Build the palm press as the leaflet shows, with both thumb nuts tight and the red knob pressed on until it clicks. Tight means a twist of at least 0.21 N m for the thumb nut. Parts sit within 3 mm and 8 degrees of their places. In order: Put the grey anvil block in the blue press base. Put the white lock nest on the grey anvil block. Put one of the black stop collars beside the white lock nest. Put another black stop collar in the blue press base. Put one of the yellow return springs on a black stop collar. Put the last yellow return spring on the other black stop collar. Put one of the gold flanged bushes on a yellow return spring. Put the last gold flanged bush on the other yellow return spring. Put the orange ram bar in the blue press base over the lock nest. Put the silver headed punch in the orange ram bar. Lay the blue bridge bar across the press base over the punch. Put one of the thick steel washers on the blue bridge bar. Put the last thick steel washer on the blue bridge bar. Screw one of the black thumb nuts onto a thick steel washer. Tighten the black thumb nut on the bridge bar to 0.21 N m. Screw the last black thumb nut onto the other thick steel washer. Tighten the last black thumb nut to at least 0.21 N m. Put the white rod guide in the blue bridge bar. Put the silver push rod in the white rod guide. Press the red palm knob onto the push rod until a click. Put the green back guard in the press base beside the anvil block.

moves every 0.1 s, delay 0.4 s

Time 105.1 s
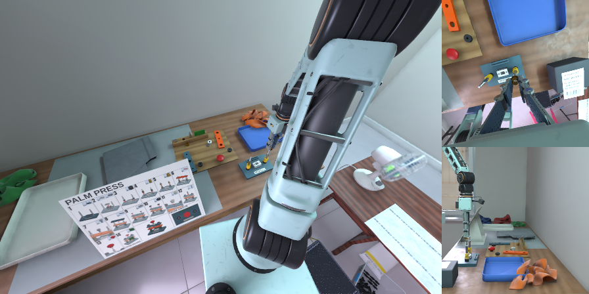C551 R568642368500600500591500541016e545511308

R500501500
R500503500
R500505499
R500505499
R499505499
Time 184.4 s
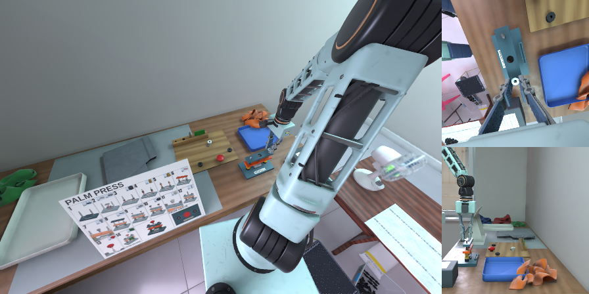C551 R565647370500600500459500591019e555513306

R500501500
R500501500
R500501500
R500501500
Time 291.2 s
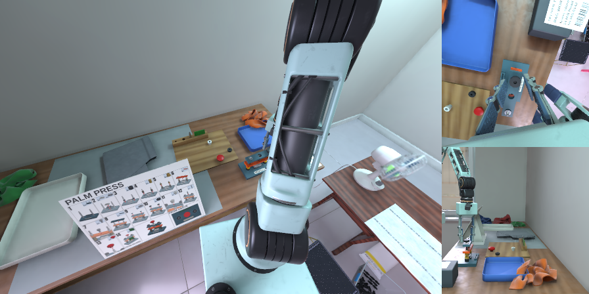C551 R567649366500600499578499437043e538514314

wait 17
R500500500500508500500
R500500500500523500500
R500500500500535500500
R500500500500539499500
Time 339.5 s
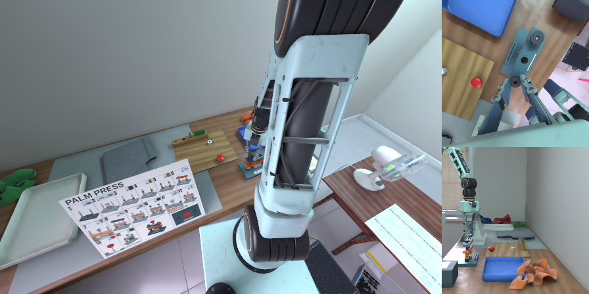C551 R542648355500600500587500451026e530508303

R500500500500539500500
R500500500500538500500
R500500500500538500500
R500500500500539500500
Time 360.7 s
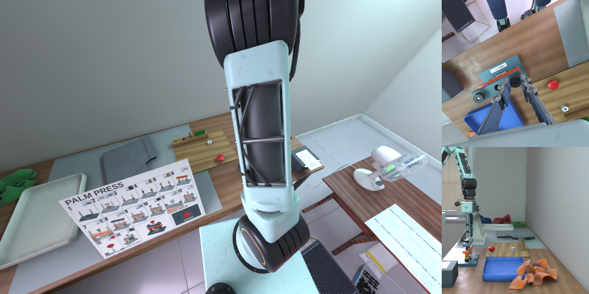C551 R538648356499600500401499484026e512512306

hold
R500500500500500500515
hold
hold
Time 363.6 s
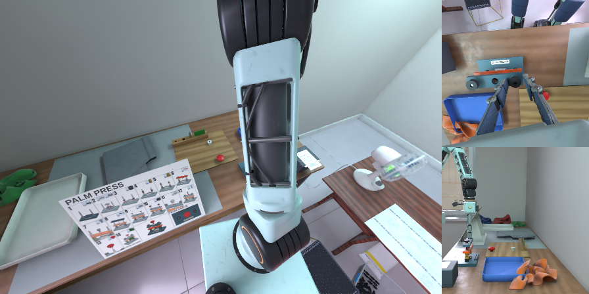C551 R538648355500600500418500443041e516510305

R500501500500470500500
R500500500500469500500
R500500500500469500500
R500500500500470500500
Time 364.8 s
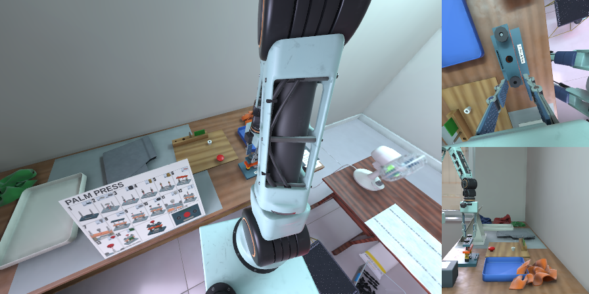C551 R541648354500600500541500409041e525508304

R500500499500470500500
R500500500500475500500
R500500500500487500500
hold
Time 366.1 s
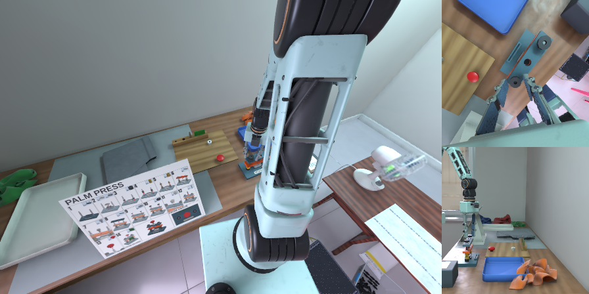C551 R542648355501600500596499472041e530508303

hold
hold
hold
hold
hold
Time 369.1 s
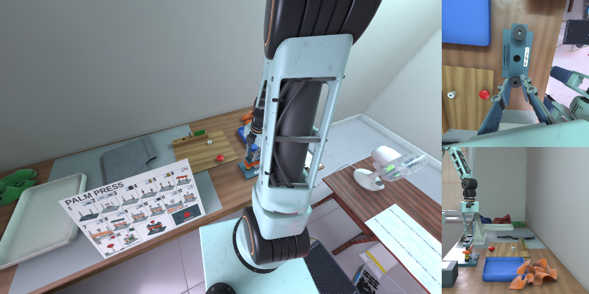C551 R541648354501600500564499423026e527508304

R500500500500539500500
R500500500500539500500
R500500500500539500500
R500500500500539500500
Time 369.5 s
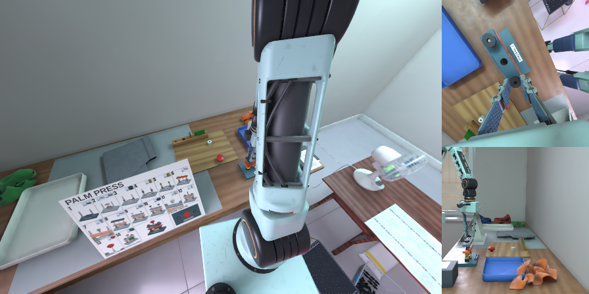C551 R540648354500600499508499400026e523509305

R500500500500539500500
R500500500500539500500
R500500500500539500500
R500500500500539500500
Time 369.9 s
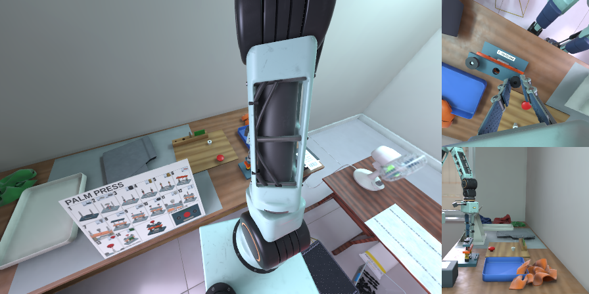C551 R539648354500600499450499413026e519510305

R500500500500539500500
R500500500500539500500
R500500500500540500500
R500500500500532500500
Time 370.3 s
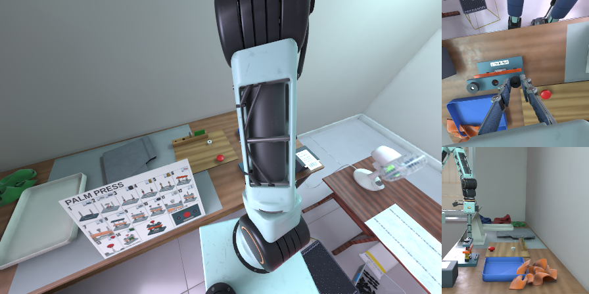C551 R538649355499600500410499456026e514511306

R500500500500516500500
hold
hold
R500500500500500500515
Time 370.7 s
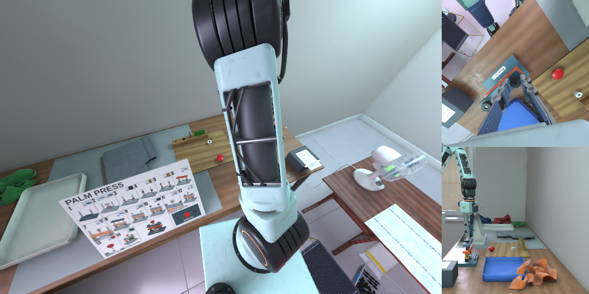C551 R538649357499600500401499514026e508513307

hold
hold
hold
hold
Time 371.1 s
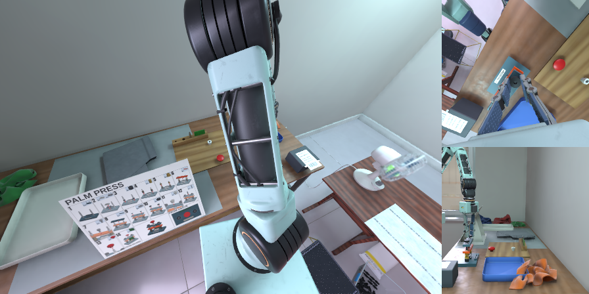C551 R538649357499600500404499528026e507513307

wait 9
R500500500500494500500
R500500500500482500500
R500500500500473500500
R500500500500470500500
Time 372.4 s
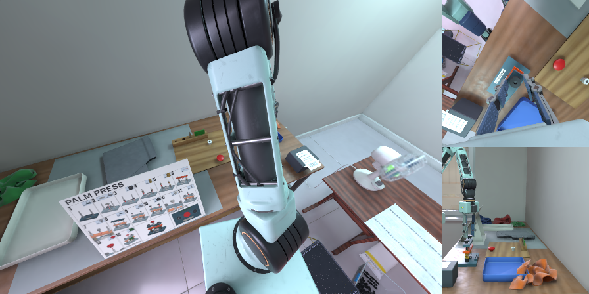C551 R538649357499600500404499528041e507513307

R500500500500469500500
R500500500500469500500
R500500500500470500500
R500500501500470500500
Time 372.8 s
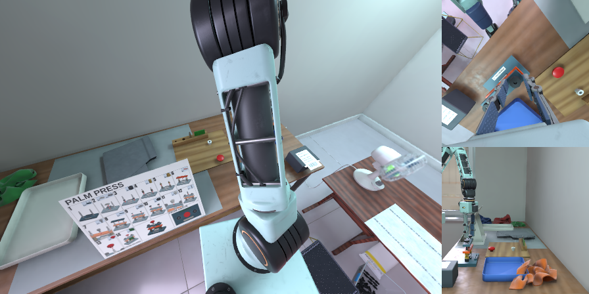C551 R538649357499600500400499505041e509513307

R500500501500470500500
R500500500500470500500
R500500499500470500500
R500500499500470500500
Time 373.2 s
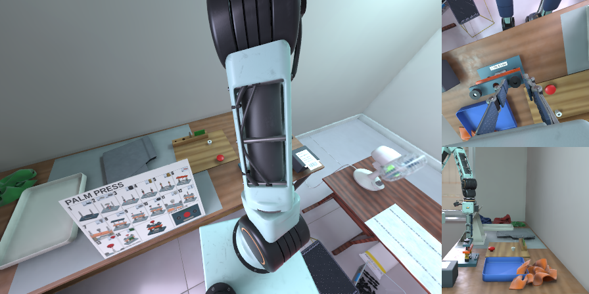C551 R538649355499600500409499459041e513511306

R500500500500470500500
R500500500500470500500
R500500500500470500500
R500500500500470500500
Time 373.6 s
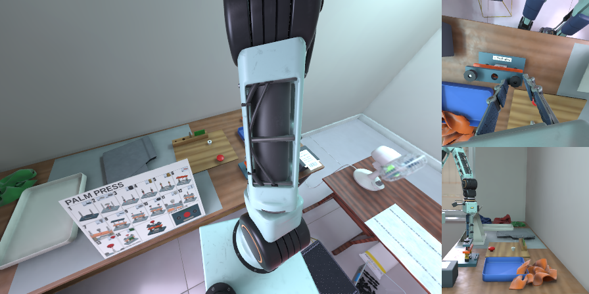C551 R538649355500600499437499423041e517510306

R500500500500470500500
R500500500500469500500
R500499500500470500500
R500499500500470500500
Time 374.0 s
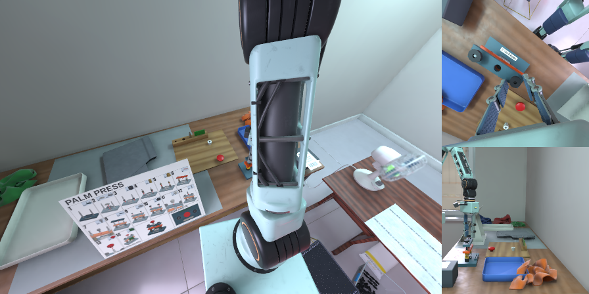C551 R539649354500600500478500402041e520509305

R500500500500470500500
R501501500499470500500
R500500500499470500500
R500500500500469500500
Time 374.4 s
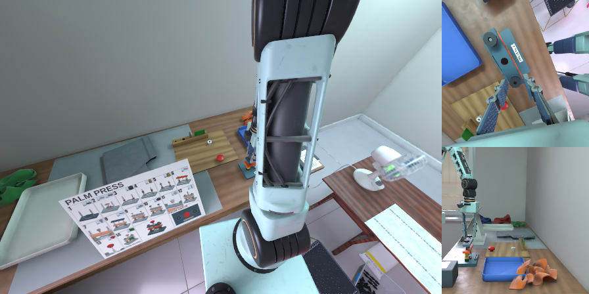C551 R540649354501600500524500403041e524509304

R500500500500470500500
R500500500500470500500
R500500500500470500500
R500500500500475500500
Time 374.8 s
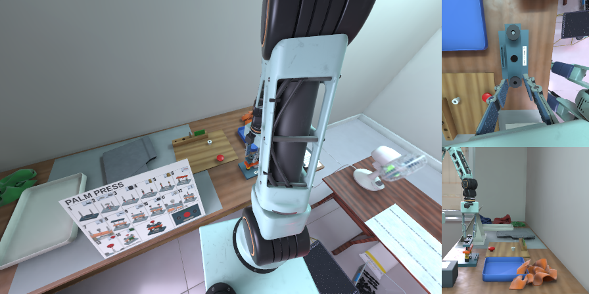C551 R541649354501600499565499424041e527508304

R500500500500487500500
hold
R500500500
R500500501
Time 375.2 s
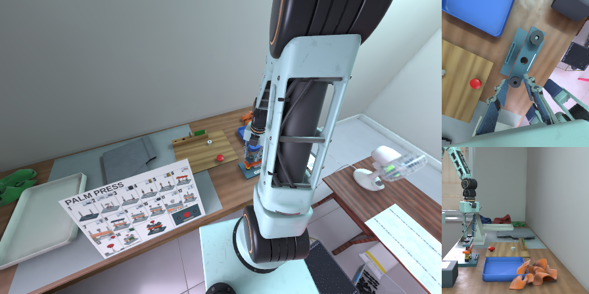C551 R542649355501600500592499461041e529508303

hold
hold
hold
R500500500500500500460
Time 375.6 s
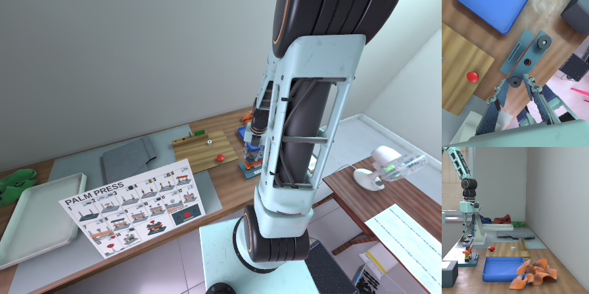C551 R542649355501600500596499472041e530508303

hold
hold
hold
hold
hold
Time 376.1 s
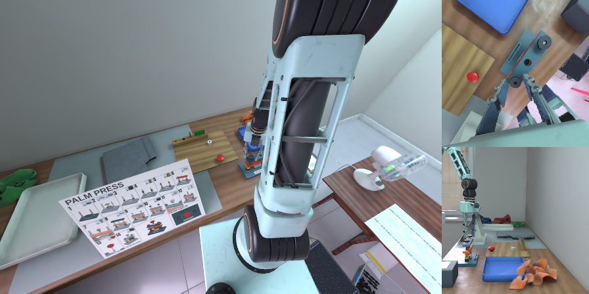C551 R542649355501600500596499472036e530508304

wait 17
R500500500500508500500
R500500500500524500500
R500500500500535500500
R500500500500539500500
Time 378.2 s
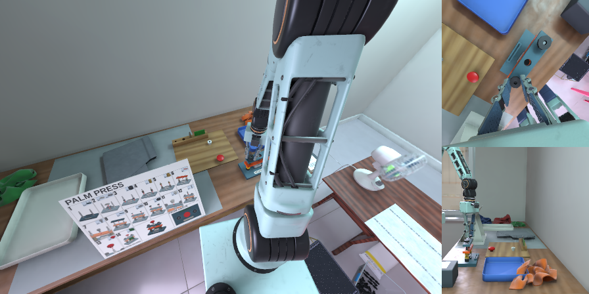C551 R542649355501600500596499472026e530508304

R500500500500540500500
R500500500500539500500
R500500500500539500500
R500500500500539500500
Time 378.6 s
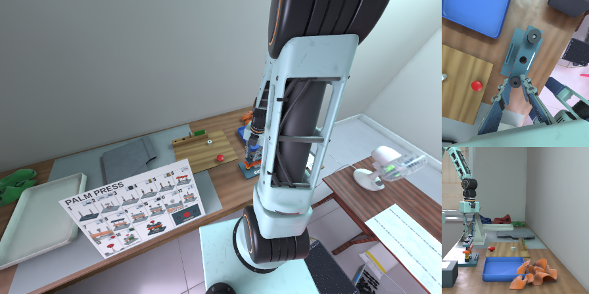C551 R542649355501600500583499444026e528508304

R500500500500539500500
R500500500500539500500
R500500500500539500500
R500500500500540500500
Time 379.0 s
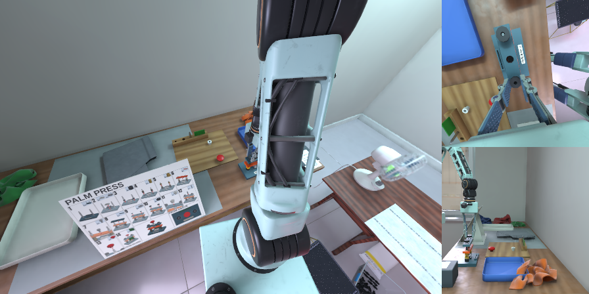C551 R541649354501600499543499410026e524509305

R500500500500539500500
R500500500500539500500
R500500500500539500500
R500500500500539500500
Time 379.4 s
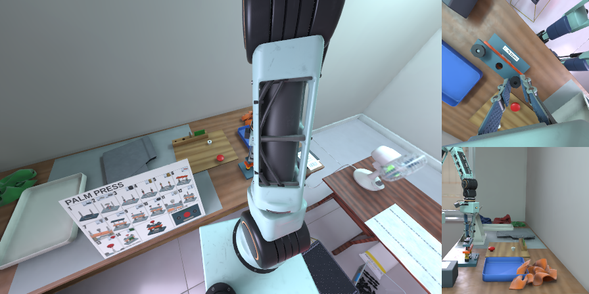C551 R539649354500600499478499402026e521510305

R500500500500539500500
R500500500500539500500
R500500500500539500500
R500500500500539500500
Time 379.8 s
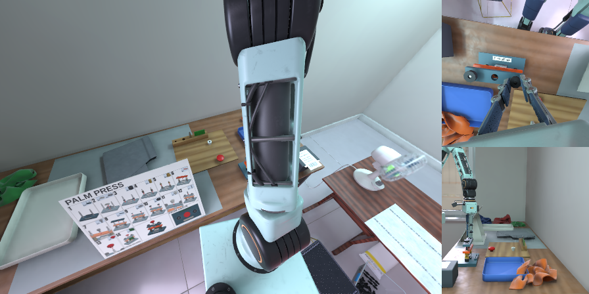C551 R538649355499600499427499432026e516511306

R500500500500539500500
R500500500500532500500
R500500500500516500500
hold
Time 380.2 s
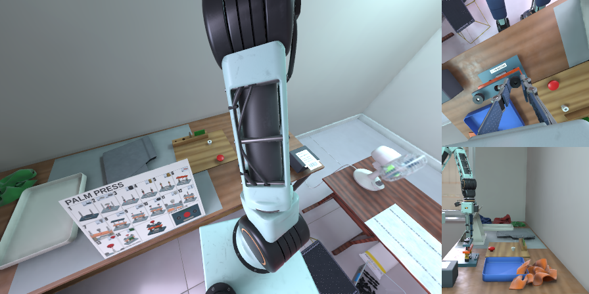C551 R538649356499600500401499485026e511512306

hold
R500500500500500500515
hold
hold
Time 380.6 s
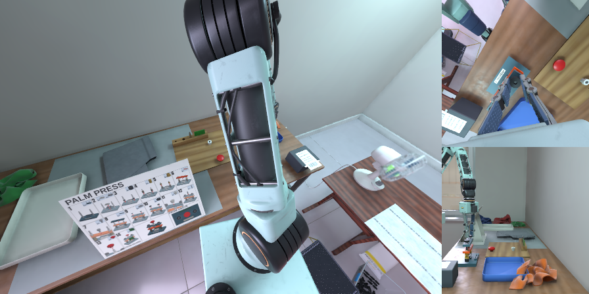C551 R538649357499600500404499527026e507514307

hold
hold
hold
hold
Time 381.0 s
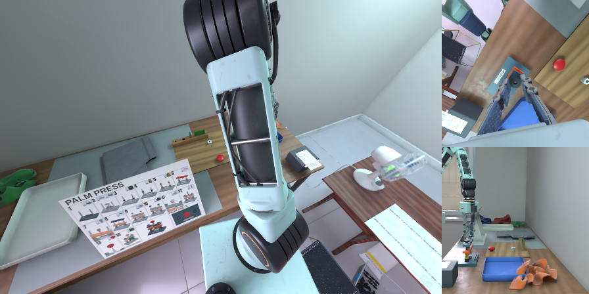C551 R538649357499600500404499529032e506514307

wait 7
R500500500500494500500
R500500500500482500500
R500500500500473500500
R500500500500469500500
R500500501500469500500
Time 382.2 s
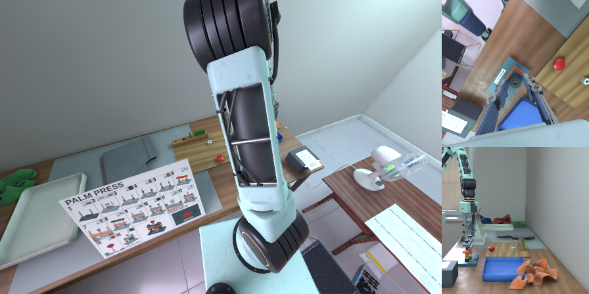C551 R538649357499600500404499527041e507514307

R500500501500470500500
R500500500500470500500
R500500499500469500500
R501500499500469500500
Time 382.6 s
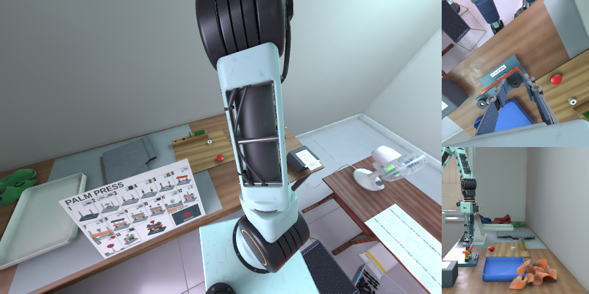C551 R537649356499600500400499493041e510512307

R500500500500470500500
R500500500500470500500
R500500500500470500500
R500500500500470500500
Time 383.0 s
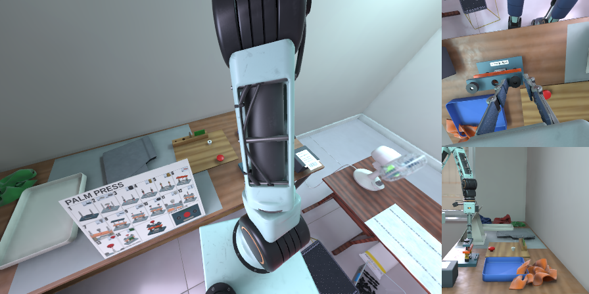C551 R538649355499600499417499444041e514511306

R500500500500470500500
R500500500500469500500
R500500500500469500500
R500500500500470500500
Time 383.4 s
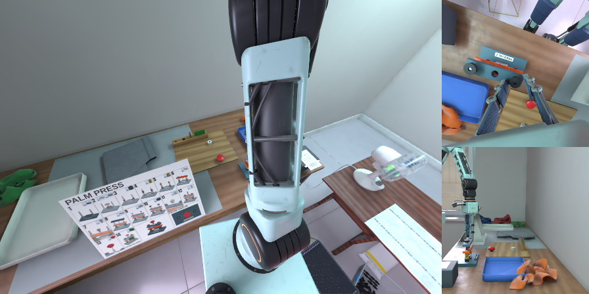C551 R538649354500600499446499416041e518510306

R500500500500469500500
R500500500500469500500
R500500500500470500500
R500499500500470500500
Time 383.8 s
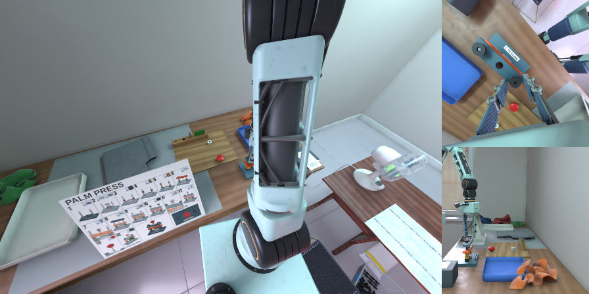C551 R539649354500600499489499401041e521509305

R500499500499470500500
R500500500499470500500
R500501501500470500500
R500500500500470500500
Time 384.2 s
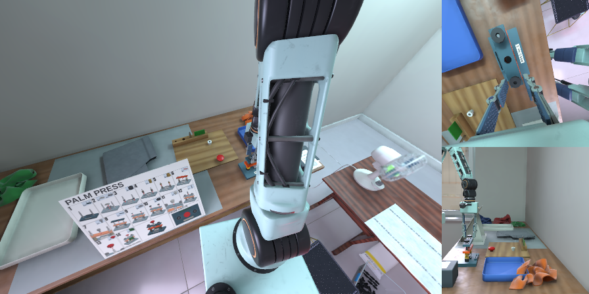C551 R541649354501600500540499409041e524509305

R500500499500470500500
R500500500500470500500
R500500500500475500500
R500500500500488500500
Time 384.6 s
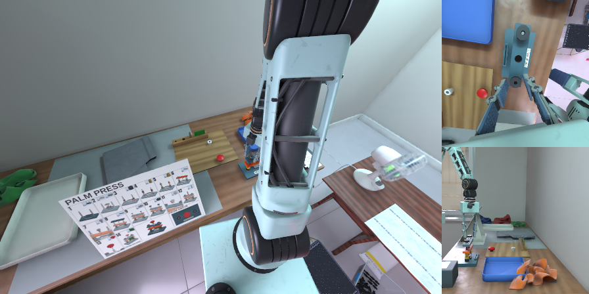C551 R542649355501600499577499436041e527508304

R500500500500497500500
hold
hold
hold
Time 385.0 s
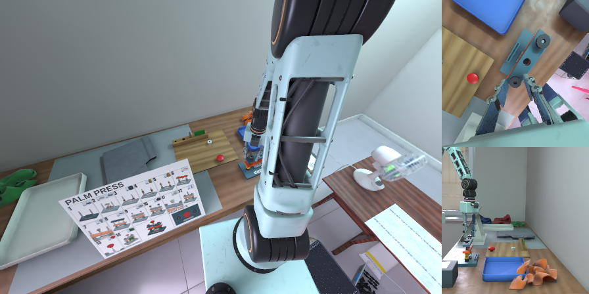C551 R542649355501600500596499471041e530508304

hold
hold
R500500500500500500460
hold
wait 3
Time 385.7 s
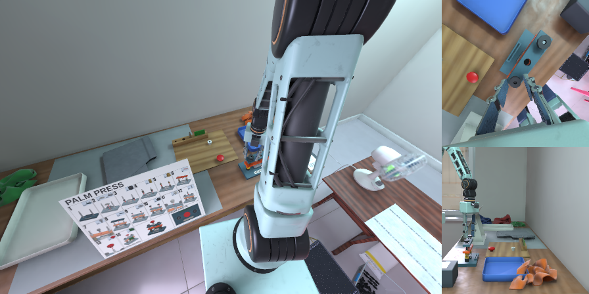C551 R542649355501600500596499471041e530508304

hold
hold
hold
hold
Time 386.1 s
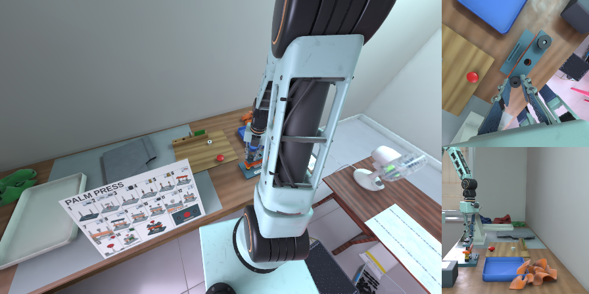C551 R542649355501600500596499472026e530508304

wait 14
R500500500500507500500
R500500500500523500500
R500500500500536500500
R500500500500539500500
R500500500500539500500
R500500500500539500500
R500500500500539500500
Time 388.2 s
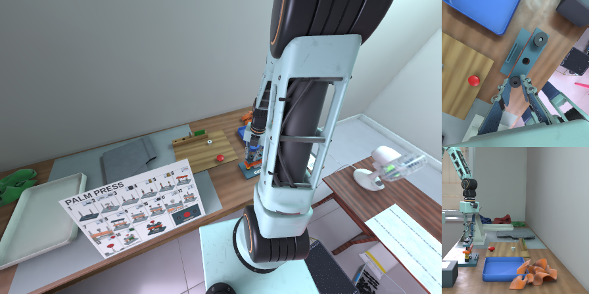C551 R542649355501600500593499463026e529508304

R500500500500539500500
R500500500500539500500
R500500500500539500500
R500500500500539500500
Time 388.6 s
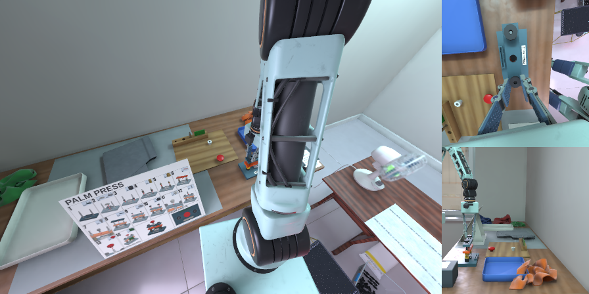C551 R541649354501600499550499413026e525509305

R500500500500539500500
R500500500500539500500
R500500500500540500500
R500500500500540500500
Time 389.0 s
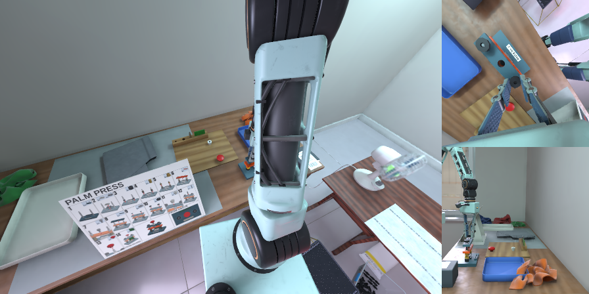C551 R540649354500600499501499400026e521510305

R500500500500539500500
R500500500500539500500
R500500500500539500500
R500500500500539500500
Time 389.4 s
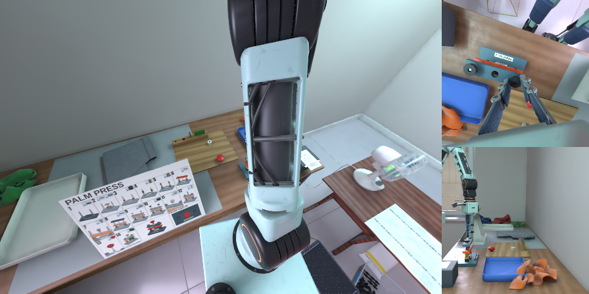C551 R538649354499600499444499417026e517510306

R500500500500540500500
R500500500500539500500
R500500500500531500500
R500500500500516500500
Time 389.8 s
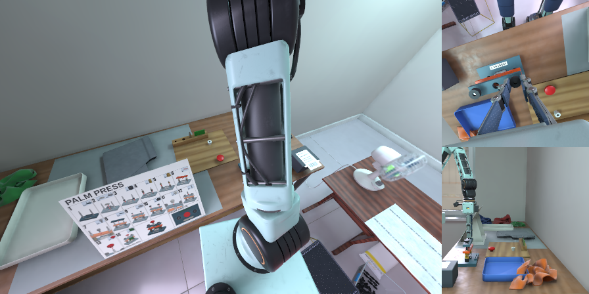C551 R538649356499600500405499470026e512512307

hold
hold
R500500500500500500515
hold
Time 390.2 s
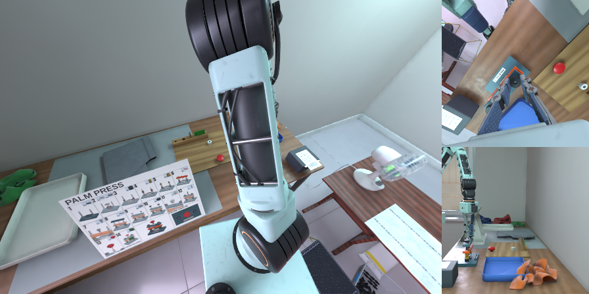C551 R538649357499600500402499520026e507514307

hold
hold
hold
hold
